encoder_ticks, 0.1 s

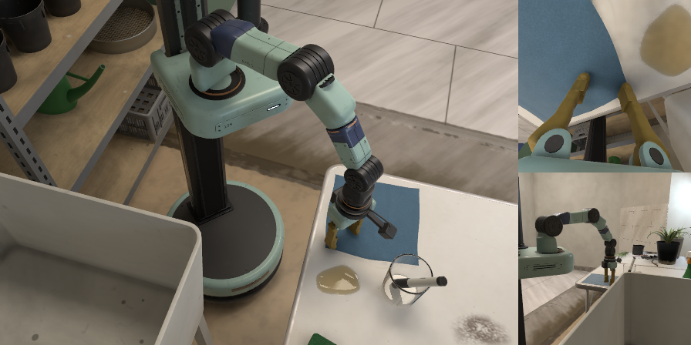R joints -19 70 72 0 38 15, 402 118 17, 0 0 -100, 7 -100 0, 48. Torso joints 676. Camera 716 -275 886, -51 29 -81, 49 87 1
1833,2845,2868,2049,2481,2215,48,676

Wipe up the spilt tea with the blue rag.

1836,2864,2849,2052,2481,2210,48,675
